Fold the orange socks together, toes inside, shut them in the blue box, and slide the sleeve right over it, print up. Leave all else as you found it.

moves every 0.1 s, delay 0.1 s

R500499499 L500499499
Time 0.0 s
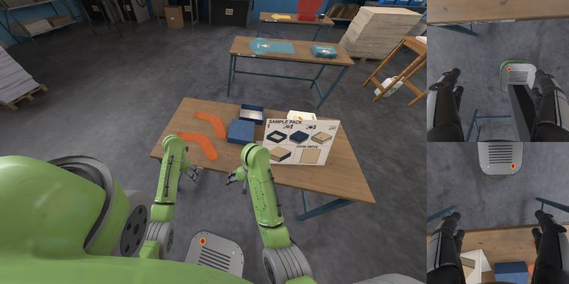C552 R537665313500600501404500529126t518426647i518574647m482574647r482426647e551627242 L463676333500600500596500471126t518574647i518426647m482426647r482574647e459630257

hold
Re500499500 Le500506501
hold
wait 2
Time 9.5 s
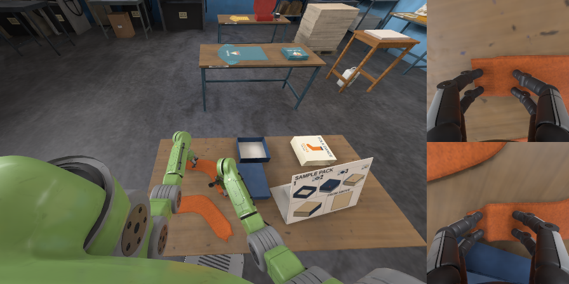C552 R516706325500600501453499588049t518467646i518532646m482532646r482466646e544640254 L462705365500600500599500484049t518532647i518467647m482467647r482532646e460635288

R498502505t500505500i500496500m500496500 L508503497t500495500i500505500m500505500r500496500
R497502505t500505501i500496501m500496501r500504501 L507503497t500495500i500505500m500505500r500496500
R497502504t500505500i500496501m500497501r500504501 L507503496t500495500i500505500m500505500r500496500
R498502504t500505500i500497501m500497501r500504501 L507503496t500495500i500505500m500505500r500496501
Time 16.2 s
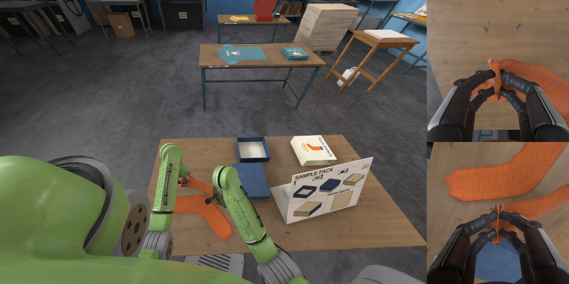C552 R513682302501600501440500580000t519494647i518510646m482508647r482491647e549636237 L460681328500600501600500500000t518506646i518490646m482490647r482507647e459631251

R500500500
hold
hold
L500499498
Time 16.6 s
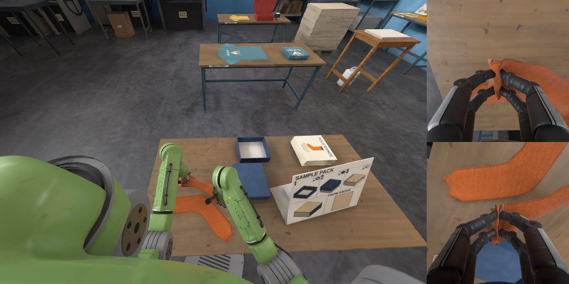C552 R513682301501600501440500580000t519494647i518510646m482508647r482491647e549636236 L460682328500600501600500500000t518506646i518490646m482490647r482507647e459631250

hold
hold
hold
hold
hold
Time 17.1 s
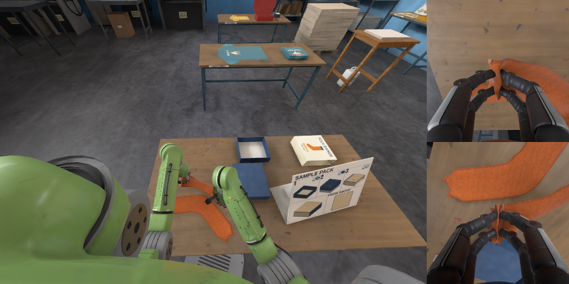C552 R513682302501600501440500580000t519494647i518510646m482507647r482491647e549636236 L460682328500600501600500500000t518506646i518490646m482490647r482507647e459631251

hold
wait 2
R500499501 L500500499
R501499506500501500500 L501500506500501500500
R501499511500502500500 L501499512499502500500
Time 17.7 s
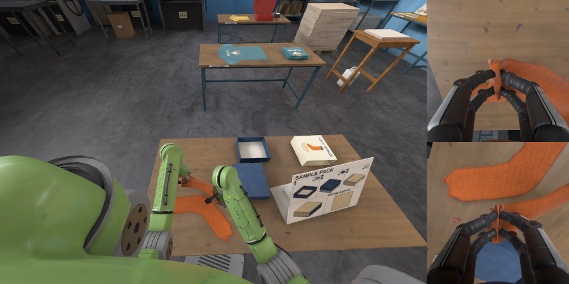C552 R513682302501600501440500580000t519494647i518510646m482507647r482491647e549636237 L460682328500600501600500500000t518506646i518490646m482490647r482507647e459631251

L501498509
hold
hold
R500499498
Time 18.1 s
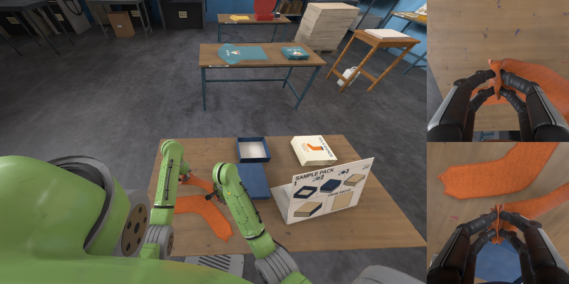C552 R513682305501600500441500581000t519494647i518510646m482508647r482491647e548636238 L461681331500600500600500498000t518506646i518490646m482490647r482507647e459631254

hold
L500500499
hold
hold
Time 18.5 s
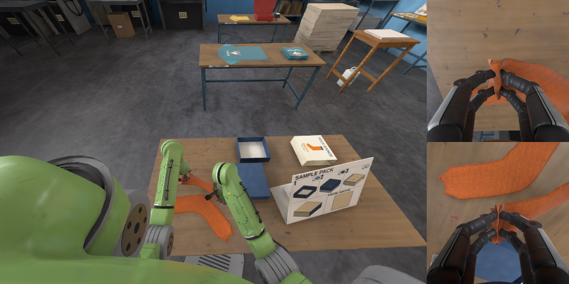C552 R513682305501600501441500581000t519494647i518510646m482508647r482491647e548636239 L461681331500600500600500498000t518506646i518490646m482490647r482507647e459631255

hold
hold
R501500499 L501499499
R501500500 L501499500 B499500500
R501500502 L501499502 B497500500
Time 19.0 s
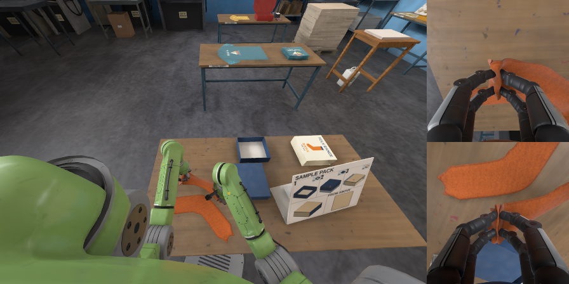C552 R513682305501600501441500581000t519494647i518510646m482508647r482491647e548636239 L461682331500600500600500498000t518506646i518490646m482490647r482507647e459631255

R501499503 L501500503 B495500500
R502499504 L501500503 B494500500
R502499505 L502499504 B494500500
R502499506 L503499506 B493500500
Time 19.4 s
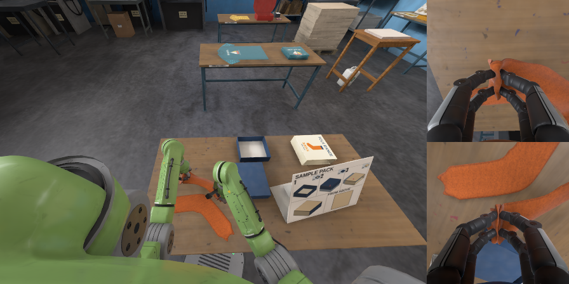C552 R514682306501600500441500581000t519494647i518510646m482508647r482491647e547636240 L461682333500600500600500498000t518506646i518490646m482490647r482507647e459631256

R503500508 L503499508 B491500500
R504500509 L503500509 B490500500
R504499509 L503499509 B489500500
R504499509 L504499509 B488500500
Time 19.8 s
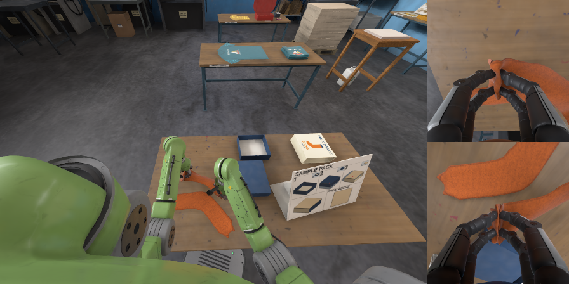C552 R515682310501600500441500581000t519494647i518510646m482508647r482491647e546635243 L462682336500600500600500498000t518506646i518490646m482490647r482507647e459631260

R504500510 L504499511 B487500500
R504499512 L504499512 B487500500
R504500513 L504499513 B486500500
R505499513 L505499513 B485500500
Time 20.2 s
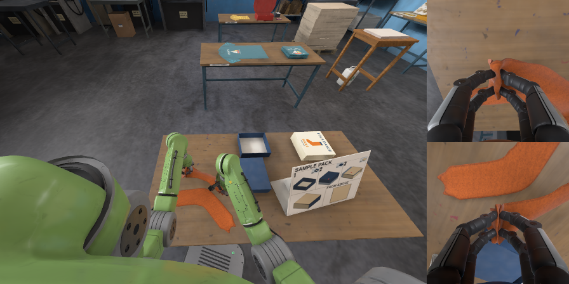C552 R517682315501600500441500581000t519494647i518510646m482508647r482491647e545635247 L464682342500600500600500498000t518506646i518490646m482490647r482507647e459631265

R505499513 L505500513 B484500500
R505499513 L505499514 B484500500
R505499514 L505498514 B484500500
R505499515 L506499515 B483500500
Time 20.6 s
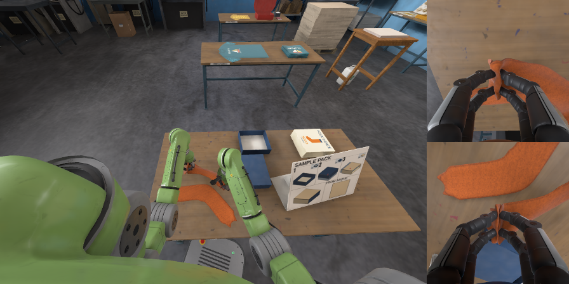C552 R518682321501600500441500581000t519494647i518510646m482508647r482491647e545634251 L466682348500600499600500498000t518506646i518490646m482490647r482507647e460630271

R506500515 L506499515 B483500500
R506500515 L505499515 B483500500
R505499515 L505499515 B483500500
R505499515e499497508 L505499515e503501516 B483500500
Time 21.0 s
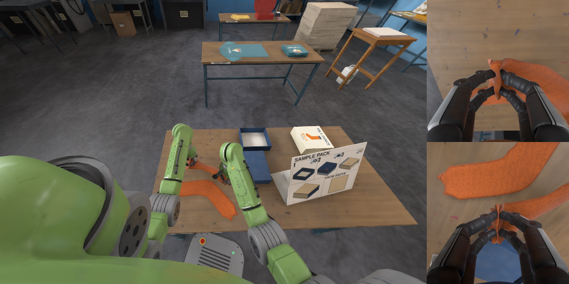C552 R521682329501600500441500581000t519494647i518510646m482508647r482491647e544633257 L468682355500600499600500498000t518506646i518490646m482490647r482507647e461629278

R506499515 L506499515 B483500500
R506499515 L506499514 B483500500
R505499514 L505498514 B484500500
R505499513 L505498514 B484500500
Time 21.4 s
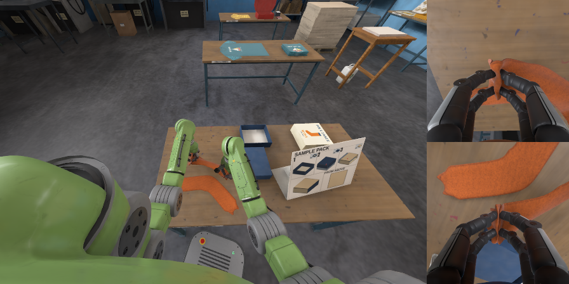C552 R523682336501600500441500581000t519494647i518510646m482508647r482491647e543630263 L470681362500600499600500498000t518506646i518490646m482490647r482507647e462628285

R505499514 L505499514 B485500500
R505500513 L505499513 B485500500
R505499512 L504499512 B486500500
R505499511 L504499511 B487500499
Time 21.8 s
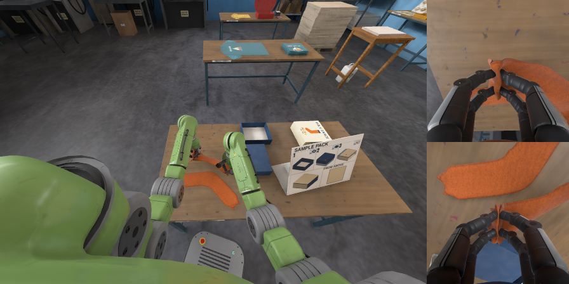C552 R525682342501600500441500581000t519494647i518510646m482508647r482491647e543628268 L472681368500600499600500498000t518506646i518490646m482490647r482507647e463626292

R504498511 L504498511 B488500499
R504500510 L504499510 B488500500
R503499509 L504499509 B489500501
R503499507 L503499507 B490500500
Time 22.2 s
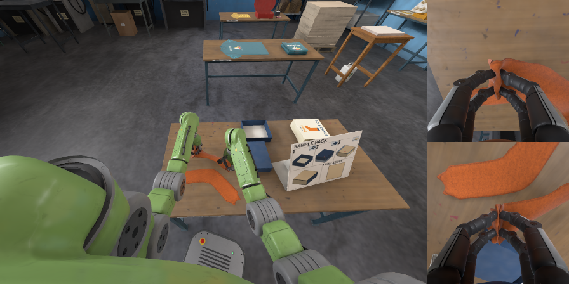C552 R526682347501600500441500581000t519494647i518510646m482508647r482491647e543626273 L473681373500600499600500498000t518506646i518490646m482490647r482507647e464624296

R503499506 L503499506 B491500500
R503499506 L503499505 B493500500
R503499504 L503499505 B494500500
R503499504 L502499504 B495500500
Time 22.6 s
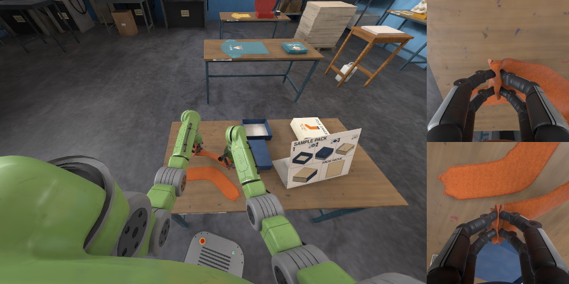C552 R527682351501600500441500581000t519494647i518510646m482508647r482491647e543625276 L475681377500600500600500498000t518506646i518490646m482490647r482507647e465623300

R502500503 L502499503 B496500500
R501499501
L501499499
hold
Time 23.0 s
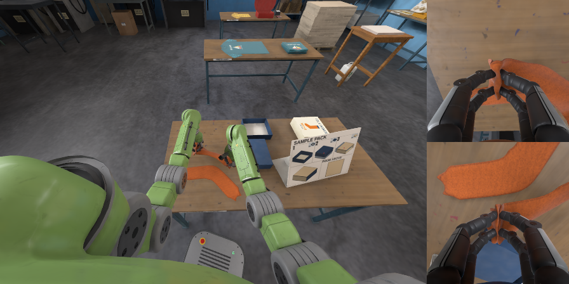C552 R528682352501600501441500581000t519494647i518510646m482508647r482491647e543624277 L475681378500600500600500498000t518506646i518490646m482490647r482507647e465622301

hold
hold
hold
R500499495e501495498 L500499495e500496498
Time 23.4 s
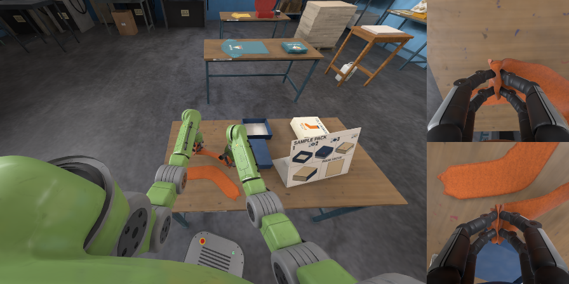C552 R528682352501600501441500581000t519494647i518510646m482508647r482491647e543624277 L475681378500600500600500498000t518506646i518490646m482490647r482507647e465622301

R501500492500499500500 L499500491500499500500
R501501487500498500500 L499502486500498500500
R500503483500498500500 L498504481500498500500
R500502481500498501500 L498503478500498500500
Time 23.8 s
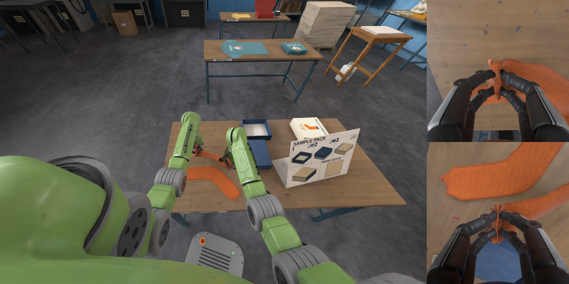C552 R528684349501600500440500580000t519494647i518510646m482508647r482491647e543626274 L475684375500600500600500500000t518506646i518490646m482490647r482507647e464624298

R500503479500497501500 L498503476500497500500
R501504478500497500500 L498503476500497500500
R501504479500497500500 L498503477500497501500
R500505480500497500500 L498504479499497501500
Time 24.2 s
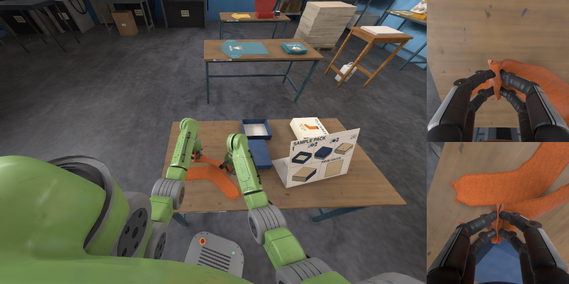C552 R528685341500600501437499578000t519494647i518510646m482508647r482491647e544630266 L474685366500600500600499503000t518506646i518490646m482490647r482507647e463628289

R500504482 L499504481499498500500
R500503486499498500500 L499503485
R500501491 L499501489500499500500
R500500495
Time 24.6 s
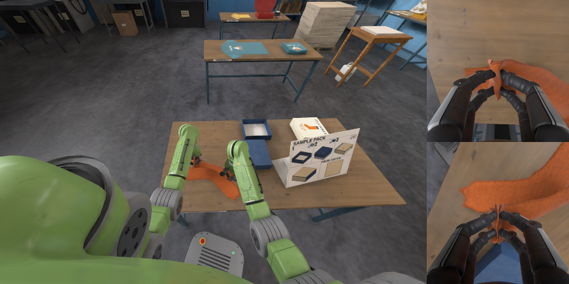C552 R528687334500600501434500576000t519494647i518510646m482508647r482491647e546633260 L473687358500600500600500506000t518506646i518490646m482490647r482507647e462629282

hold
hold
hold
hold
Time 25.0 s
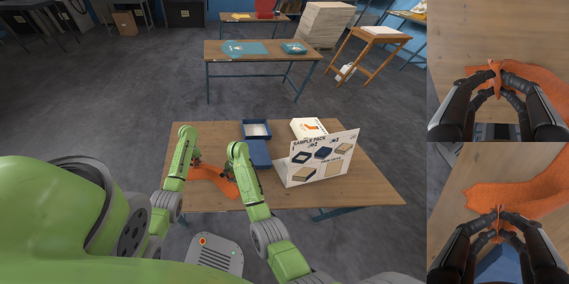C552 R528687333500600500434500575000t519494647i518510646m482508647r482491647e546633259 L473687357500600500600500507000t518506646i518490646m482490647r482507647e462629280

hold
R501501500 L500501499
R502504501 L501504500
R502507502 L501507502
R502510503 L501509503
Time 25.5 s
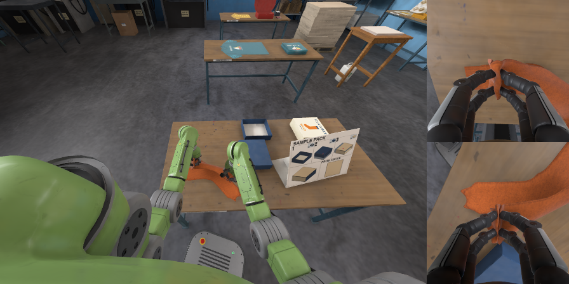C552 R528688334500600500434500575000t519494647i518510646m482508647r482491647e546633260 L473688357500600499600500507000t518506646i518490646m482490647r482507647e462630281

R502511502 L501511501
R501512499 L500512499
R500512496 L499512496
R499511494 L498512493
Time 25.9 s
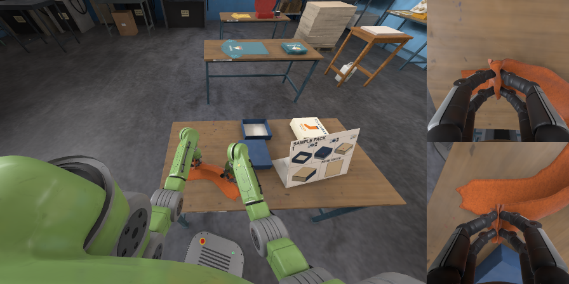C552 R528693334500600500434500575000t519494647i518510646m482508647r482491647e546634260 L473693358500600499600500507000t518506646i518490646m482490647r482507647e462631281

R498512492 L497511491
R497512491 L497510490
R497511490 L497510490
R497509489 L497509490
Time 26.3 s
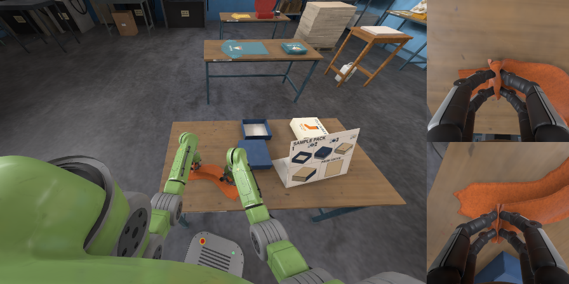C552 R527699332500600500434500575000t519494647i518510646m482508647r482491647e546636258 L472698355500600499600500507000t518506646i518490646m482490647r482507647e462633278

R496508489 L496508490
R496508489 L496507489
R496507488 L496506489
R497505489 L496505489
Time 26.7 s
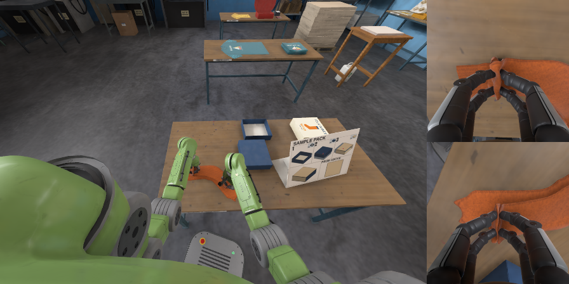C552 R526703328500600500434500575000t519494647i518510646m482508647r482491647e546638254 L470702351500600500600500507000t518506646i518490646m482490647r482507647e461634274

R497503492 L497504491
R498502494 L498502494
hold
R500500498
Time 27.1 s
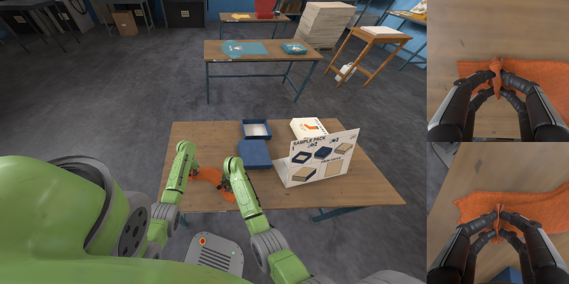C552 R524704325500600500434500575000t519494647i518510646m482508647r482491647e546639251 L469704348500600500600500507000t518506646i518490646m482490647r482507647e460635271

hold
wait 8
R499500497 L500500498
R497500495 L500500497
R496500494 L500500496
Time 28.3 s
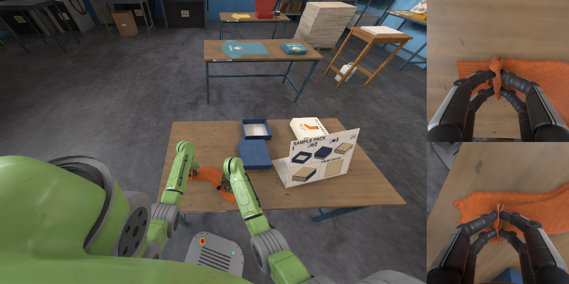C552 R524704324500600500434500575000t519494647i518510646m482508647r482491647e546639251 L469704348500600500600500507000t518506646i518490646m482490647r482507647e460635271

R496500494501501500500 L500500496
R496501494 L500501496
R497501494
R498501496
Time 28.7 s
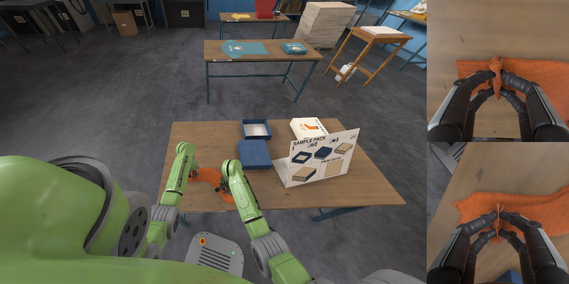C552 R522705322500600501435499576000t519494647i518510646m482507647r482491647e546640249 L469704347500600500600500507000t518506646i518490646m482490647r482507647e460635270

L500500498
hold
hold
hold
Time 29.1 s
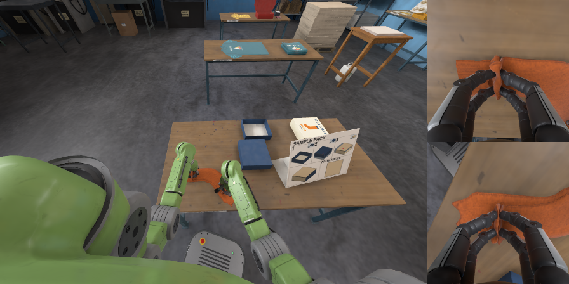C552 R522705321500600501435499576000t519494647i518510646m482507647r482491647e546640248 L469705346500600500600500507000t518506646i518490646m482490647r482507647e460635270

R502499497r500536476 L498500499t500475485i500535478m500535477r500465476
R504499495t499513492i500477487m500477486r500523486 L495500499t500487491i500522487m500523486r500478486
R505500494t499489498i500504497m500505497r500496497 L494500499t500511499i500496498m500496498r500506498
R505500494t500474500i500524500m500526500r500476500 L494499498t500526500i500476500m500476500r500526500
R504500494t500473501i500529501m500530500r500472500 L494499498t500528501i500471502m500472501r500530501
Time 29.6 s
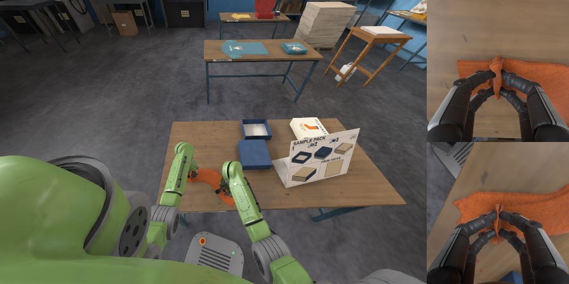C552 R523705320500600501435499576002t519491646i518509645m482508646r482490646e547640247 L467705346500600499600500507002t518509645i518491645m482490646r482508646e460635269

R504499494t500478501i500525502m500527501r500475501 L494499499t500522501i500476502m500476501r500527501
R504499494t500491500i500510500m500511500r500489500 L494499499t500508500i500490500m500489500r500512500
R504499495t500498500m500502500r500497500 L494499499m500497500r500503500
R503500497r500501500 Lr500499500
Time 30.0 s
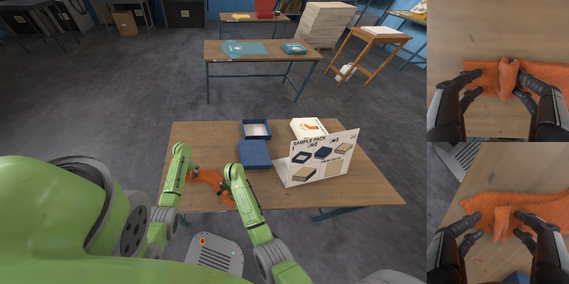C552 R525705318500600501435499576058t518463647i518537647m482537646r482463646e548641244 L464705346500600500600500507057t518537647i518464647m482464647r482537647e460636269

hold
Lm500501500
hold
hold
R500498499 L500493499
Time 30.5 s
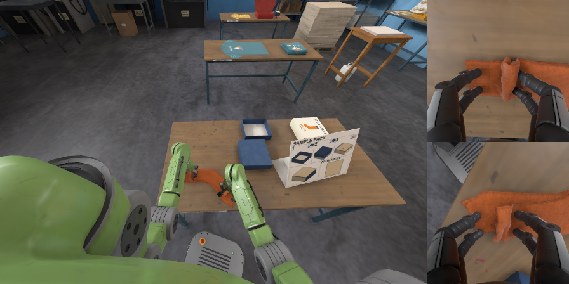C552 R525705317500600501435499576056t518464647i518536646m482536647r482464646e548641244 L463705346500600500600500507057t518537647i518464646m482464647r482537647e459636269

R500496499 L500486499
R500495498 L499478499e500498500
R500495498 L498474499
R499496497 L496473501
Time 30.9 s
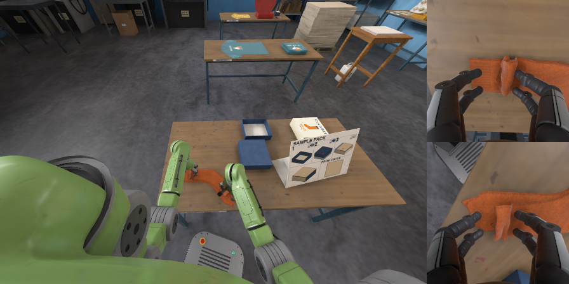C552 R525704317500600501435499576056t518464647i518536646m482536647r482464646e548640243 L463699346500600500600500507057t518537647i518464646m482464647r482536647e459635268

R497498497 L492475503
R496500496 L485478508
R496500496 L478481513
R498502497 L474485516
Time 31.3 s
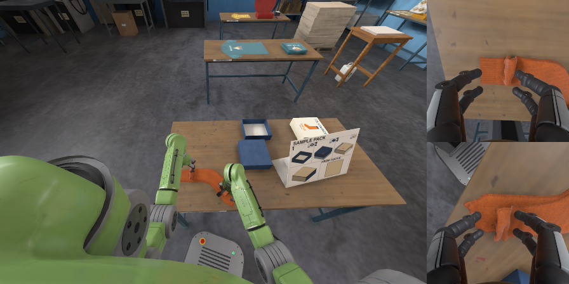C552 R524703316500600501435499576056t518464647i518536646m482536647r482464646e548640243 L459689348500600500600500507057t518537647i518464646m482464647r482536647e459632271

R499503498 L473488517
R500504499 L477492515
R500503499 L484495510
L492498505
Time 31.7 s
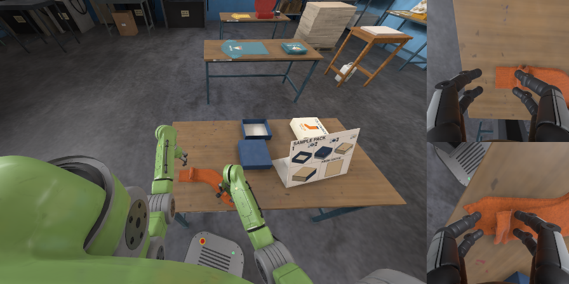C552 R523704315500600501435499576056t518464647i518536646m482536647r482464646e548641242 L448684355500600499600500507057t518537647i518464646m482464647r482536647e456629278

hold
hold
R501500499
R501500499
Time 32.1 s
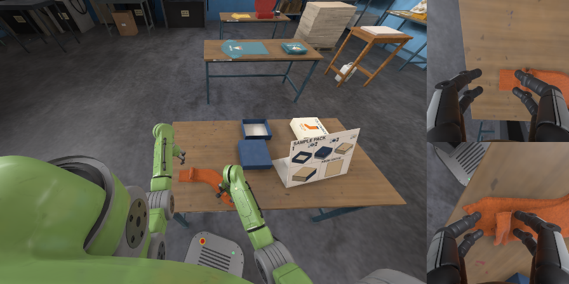C552 R523705315500600501435499576056t518464647i518536646m482536647r482464646e548641242 L446683357500600499600500507057t518537647i518464646m482464647r482536647e456629280

hold
hold
R500501499
R500503499
R501503499
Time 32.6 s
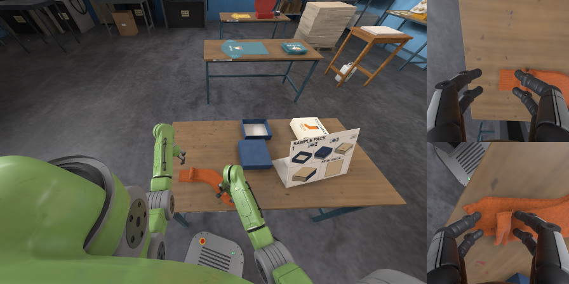C552 R524705315500600501435499576056t518464647i518536646m482536647r482464646e548641242 L446683357500600500600500507057t518537647i518464646m482464647r482536647e456629280

R501503499
R500503499
hold
R501502498i500500501
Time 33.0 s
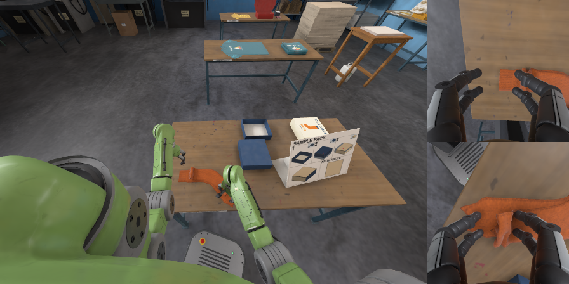C552 R523706316500600502435499576056t518464647i518536646m482536646r482464646e548641243 L446683357500600500600500507057t518537647i518464646m482464647r482536647e456629280

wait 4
R501503499t500505500i500495500m500495500r500505500
R500503500
R499502500t500505500i500495500
R499503500t500505500i500495500m500496500r500505500
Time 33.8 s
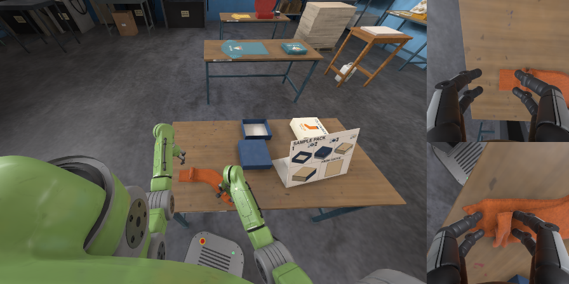C552 R523706316500600502435498576050t518467647i518533646m482533646r482467646e548641243 L446683357500600500600500507057t518537647i518464646m482464647r482536647e456629280

R499503500t500505500i500495500m500496500r500505500
R499503500t500505500i500496500m500496501
R499503500t500505500i500496500m500496501r500505500
R499503500t500505500i500496501m500496501r500505500
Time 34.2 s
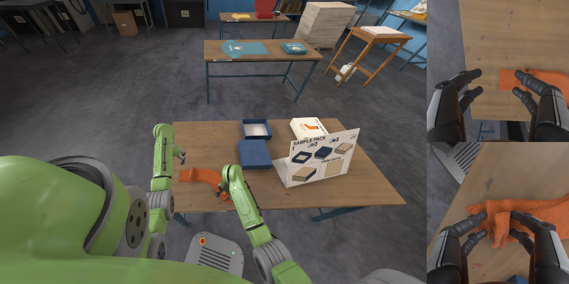C552 R522706317500600502435499576039t518473647i518528646m482528646r482472646e548641244 L446683357500600500600500507057t518537647i518464646m482464647r482536647e456629280

R499503500t500505500i500496500m500496500
R499503500t500505500i500496500m500496500r500505500
R499503500t500505500i500496500m500496500r500504500
R499503500t500505500m500496501r500504500
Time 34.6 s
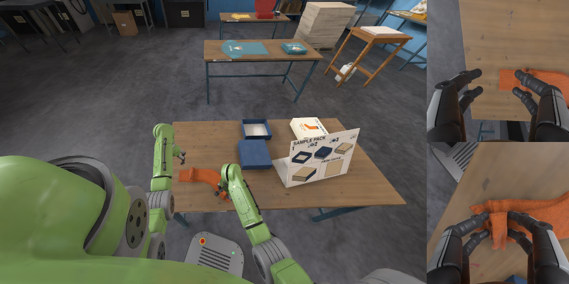C552 R521706318500600502435499576028t518479647i518523646m482523646r482477646e547641245 L446683357500600500600500507057t518537647i518464646m482464647r482536647e456629280

R499503500t500505500i500497501m500497501r500505500
R499502500t500505500i500497501m500497501
R499503500t500505500i500497501m500496501r500505500
R499503500t500505500i500496501m500496501r500505500
